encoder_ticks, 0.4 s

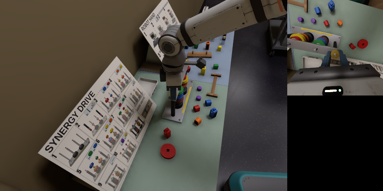R joints 24 36 86 0 58 156, 609 -240 154, 0 0 -100, -1 100 0, 27. Torso joints 471. Camera 621 206 638, 15 -66 -73, -99 -9 -12
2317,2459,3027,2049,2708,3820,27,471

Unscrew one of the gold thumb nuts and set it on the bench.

2317,2457,3031,2046,2703,3653,0,471
